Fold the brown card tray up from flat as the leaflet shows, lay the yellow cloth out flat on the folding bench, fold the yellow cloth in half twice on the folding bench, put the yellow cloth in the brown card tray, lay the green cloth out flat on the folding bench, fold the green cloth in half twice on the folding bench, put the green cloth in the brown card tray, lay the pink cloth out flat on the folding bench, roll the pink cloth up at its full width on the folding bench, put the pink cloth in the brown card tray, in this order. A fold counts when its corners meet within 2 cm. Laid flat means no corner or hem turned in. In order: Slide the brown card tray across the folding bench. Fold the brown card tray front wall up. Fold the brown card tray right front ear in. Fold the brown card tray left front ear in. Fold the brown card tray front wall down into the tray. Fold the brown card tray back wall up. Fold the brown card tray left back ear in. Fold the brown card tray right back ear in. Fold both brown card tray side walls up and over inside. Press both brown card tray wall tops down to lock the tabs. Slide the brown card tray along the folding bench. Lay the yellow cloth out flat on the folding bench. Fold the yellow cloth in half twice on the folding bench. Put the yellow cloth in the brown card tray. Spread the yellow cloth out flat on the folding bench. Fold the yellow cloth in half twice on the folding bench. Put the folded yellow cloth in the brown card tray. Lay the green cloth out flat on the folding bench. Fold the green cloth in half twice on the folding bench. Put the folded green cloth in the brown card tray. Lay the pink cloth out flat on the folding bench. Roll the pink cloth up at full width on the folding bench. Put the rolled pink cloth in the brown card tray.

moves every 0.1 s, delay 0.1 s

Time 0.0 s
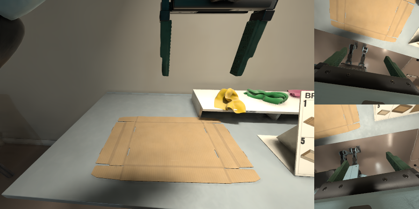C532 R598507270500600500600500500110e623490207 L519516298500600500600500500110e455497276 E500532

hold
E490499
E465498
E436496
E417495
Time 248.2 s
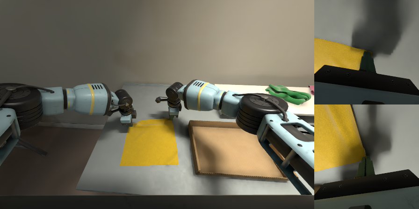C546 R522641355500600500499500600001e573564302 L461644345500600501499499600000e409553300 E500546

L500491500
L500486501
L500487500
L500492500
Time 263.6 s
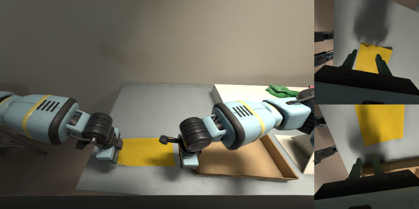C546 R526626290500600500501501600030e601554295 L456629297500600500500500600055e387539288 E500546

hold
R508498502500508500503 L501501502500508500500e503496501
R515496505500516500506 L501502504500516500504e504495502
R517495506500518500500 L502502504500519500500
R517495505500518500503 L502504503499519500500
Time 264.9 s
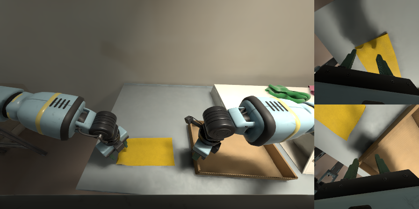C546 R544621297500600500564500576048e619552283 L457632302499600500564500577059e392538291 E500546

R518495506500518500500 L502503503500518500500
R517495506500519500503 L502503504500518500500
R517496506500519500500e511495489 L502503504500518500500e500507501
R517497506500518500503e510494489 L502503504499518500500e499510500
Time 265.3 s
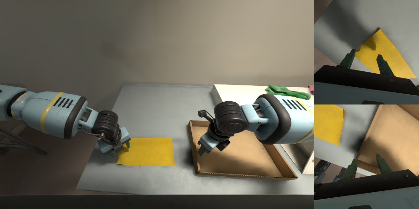C546 R552619299499600500584501555054e625551277 L458633303499600500583500556063e393538292 E500546

R516496506500518499500 L501503505500519500500
R516494507500518499503 L502503505500519500500
R516496506500518500500 L502504504500518500500
R517495506500518500504 L502502504500518500500
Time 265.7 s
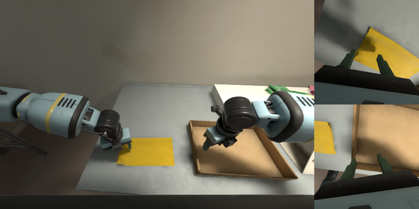C546 R559617302500600500596500529060e629549273 L459635305499600500596501529063e394541292 E500546

R517495506500518500500 L501502503500518500500
R515496505500517500500 L501503503500517500500
R509498502500510500500 L500502503500510500500
hold
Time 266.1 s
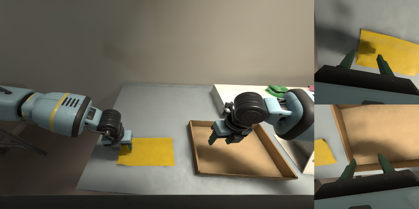C546 R566615304500600500600500502064e633548267 L459636307499600500600501502063e395541293 E500546

hold
R500500500
L500501500
L501505499
L501510499
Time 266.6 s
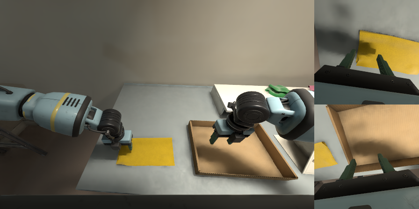C546 R567615305500600500600500500064e633548266 L459636307499600500600501500063e395541293 E500546

L500512499
L499512499
L500510499
L500508500
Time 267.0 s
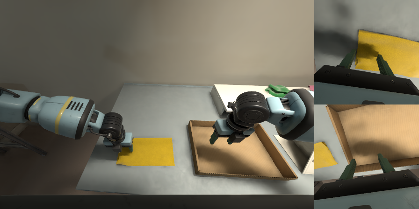C546 R567615305500600500600500500064e633548266 L460641307499600500600501500063e396544294 E500546

L500506501
L500506500
L500504500
hold
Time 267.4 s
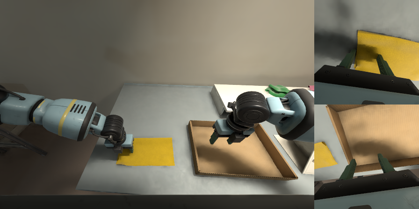C546 R567615305500600500600500500064e633548266 L460644307499600500600501500063e397547294 E500546

hold
L501501499500500500495
L502501499500500500490
L502502499
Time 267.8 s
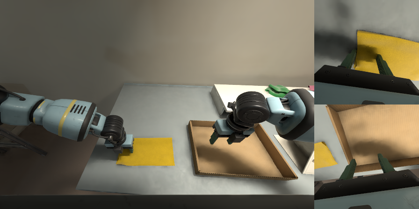C546 R567615305500600500600500500064e633548266 L460644307500600500600500500054e396547294 E500546

L502501500500500501494
L503501500
L503501500500500500495
L503502499
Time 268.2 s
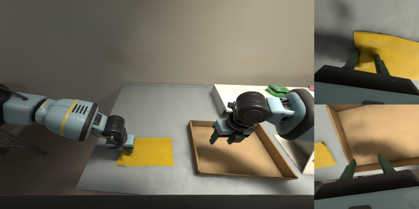C546 R567615305500600500600500500064e633548266 L461644307500600500600500499042e397547295 E500546

L503502499500500501495
L503501499
R500500501500501500500 L503501499499500500495
L503501500
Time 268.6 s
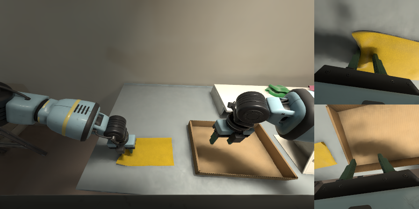C546 R567615305500600500600500500064e633548266 L462644306500600500600500499032e399547295 E500546

R500500500 L502501500
hold
L501501500
hold
hold
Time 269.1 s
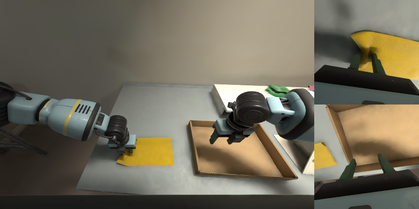C546 R567615305500600500600500499064e633548267 L463644306500600500600500499031e399547296 E500546

L502501500500500500495
L503501500500500500490
L503501500
L503501500500500500490
L503501501
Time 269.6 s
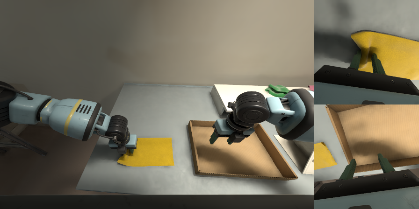C546 R567615305500600500600500499064e633548267 L464644306500600500600500500031e400547296 E500546

L503501501
L503501501500500501490
L503501500500500501490
L503501500500500500495
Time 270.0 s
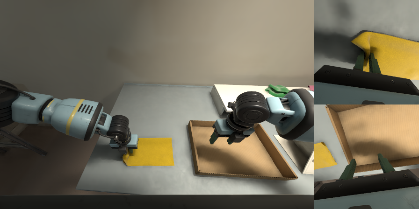C546 R567615305500600500600500499064e633548267 L465644306499600500600501500013e401548297 E500546

L503501500500500500494
L503501500
L503501500500500500495
hold
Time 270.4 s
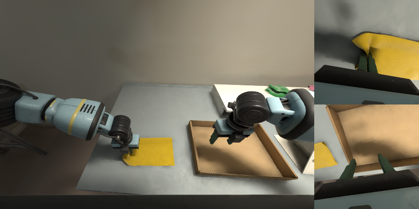C546 R567615305500600500600500499064e633548267 L466644306499600500600501500004e402548297 E500546

hold
hold
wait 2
L502494500
L503486500
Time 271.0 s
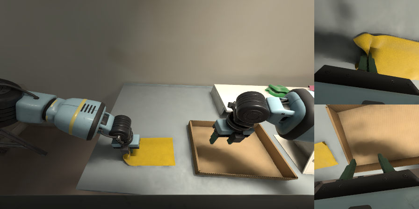C546 R567615305500600500600500499064e633548266 L467644306499600500600501500003e403548297 E500546

L504482501
L506482501
L510483500
L513483499
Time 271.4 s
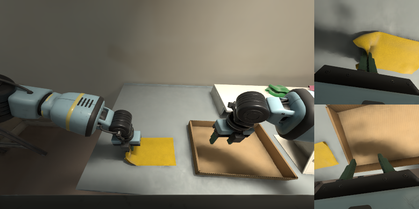C546 R567615305500600500600500499064e633548266 L469636307499600500600501500003e403544297 E500546

L515483499
L516484500
L519488500
L522491501
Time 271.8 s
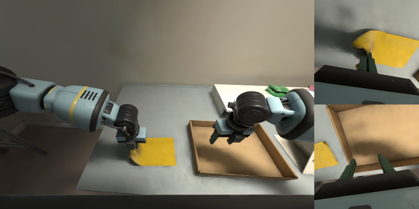C546 R567615305500600500600500499064e633548266 L476629306499600500600501499003e407540299 E500546

L524493501
L524493501
L515496500
hold
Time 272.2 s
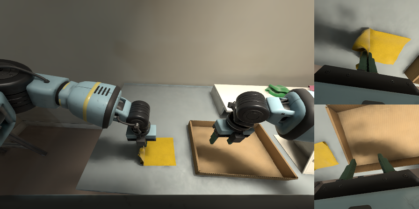C546 R567615305500600500600500499064e633548266 L486626307499600500600501499003e415540301 E500546

hold
hold
L500500500
hold
hold
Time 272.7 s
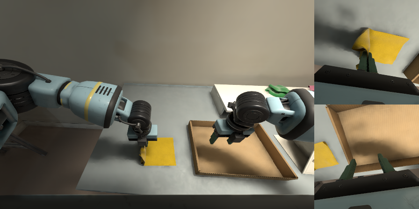C546 R567615305500600500600500499064e633548266 L486626307499600500600501500003e416540302 E500546

hold
L510503501500500504500
L521507501500500507500
L527509501500500509500
L526509501501500509500e546503505
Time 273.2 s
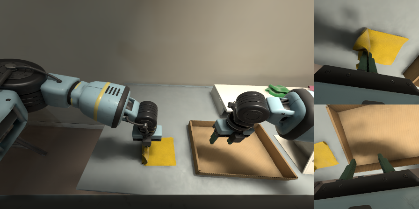C546 R567615305500600500600500499064e634548266 L491627307494600499600506500003e424541303 E500546

L521509500501500508500
L515511500500500506500
L513512500500500505500
L512512500500500506500
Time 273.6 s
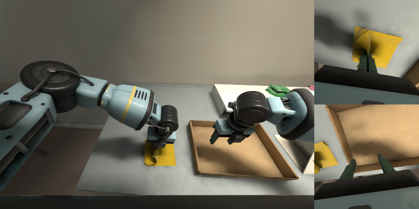C546 R567614304500600500600500499064e633548266 L500631307482598500598518500003e441543304 E500546

L513512500500500506500
L512513500500500506500
L507508500
hold
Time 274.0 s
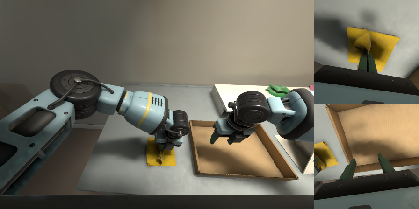C546 R567614304500600500600500499064e633548266 L506637307473596499596527500003e452548303 E500546

L500500500
hold
hold
hold
hold
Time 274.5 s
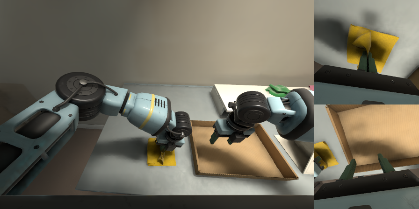C546 R567614304500600500600500499064e633548266 L506637307472596500596528500003e453549303 E500546

hold
L503499500500500497516
L507498500500500494534
L508498500500500493500
L508498500500500493533
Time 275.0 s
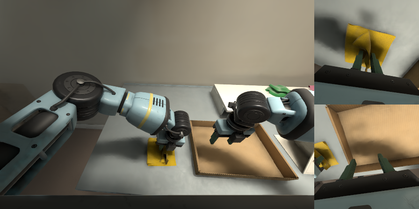C546 R567614304500600500600500499064e633548266 L508637307478598500598522500030e452548303 E500546

L509498499500500492500
L509496500500500492506
L507492501500500494500
L505488501500500495500
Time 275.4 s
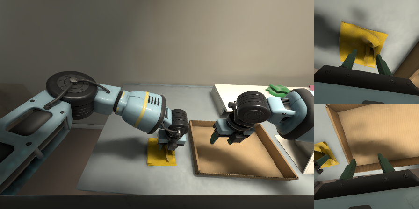C546 R567614304500600500600500499064e633548266 L512635307489599500599511500056e448548304 E500546

L504486500500500495500
L504486499500500495504
L505486499500500496500
L505487500500500496500
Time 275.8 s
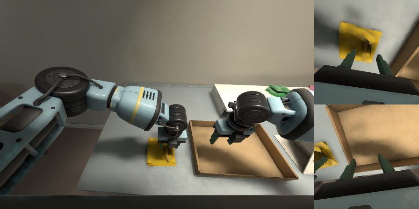C546 R567614304500600500600500499064e633548266 L514629307497600500600503500060e445546304 E500546

L503492501
L501498500
hold
hold
L494503501500500500486
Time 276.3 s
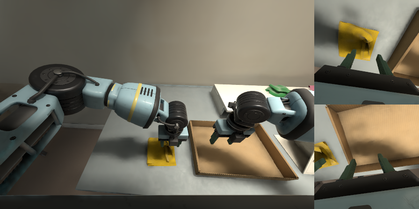C546 R567614304500600500600500499064e633548266 L515626307499600500600501500060e443544304 E500546

L488506502500500500472
L486508503
L486508503500500500474
L486506502
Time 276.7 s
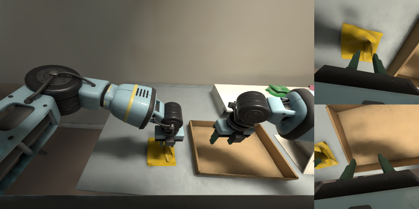C546 R567614304500600500600500499064e633548266 L511629307499600500600501500032e440545304 E500546

L487506502500500500489
L486506503e489499499
L487507502e490499499
L492512501
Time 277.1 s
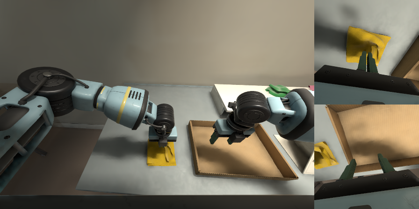C546 R567614305500600500600500499064e633548266 L505632309499600500600501500005e435546305 E500546

L498518500
L501518500
L502517499
L507510500
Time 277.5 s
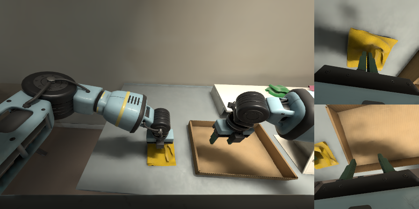C546 R567615305500600500600500499064e633548266 L503639309499600500600501500005e434550305 E500546

L512504500
L515500500
L515500500
L515501500
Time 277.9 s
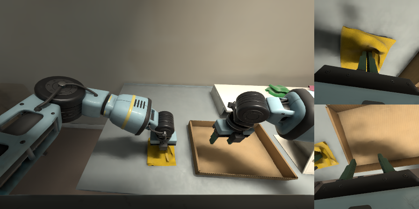C546 R567615305500600500600500499064e633548266 L508641309499600500600501500005e439552304 E500546

L515501500
L515501500
L515501500
L515501499
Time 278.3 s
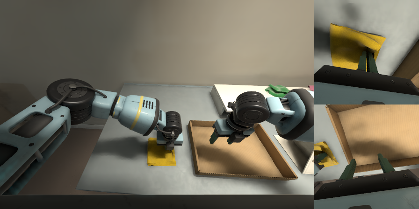C546 R567615305500600500600500499064e633548267 L514642309499600500600501500005e445554304 E500546

L514501499
L513501500
L513498500
L508487501500500500497
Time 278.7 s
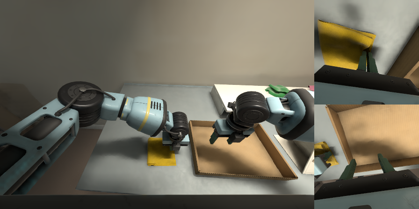C546 R567615305500600500600500499064e633548267 L521642309499600500600501500005e451555303 E500546

L502476500500500500508
L492475498
L485479495500500500515
L482482494e481482503
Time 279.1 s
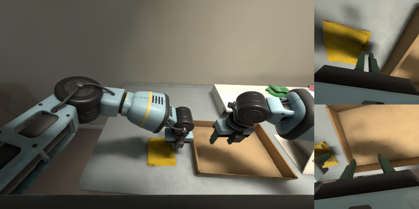C546 R567615305500600500600500499064e633548267 L521634308499600500600501500013e450551304 E500546

L482482494500500500509
L482482495
L483483496
L490490497
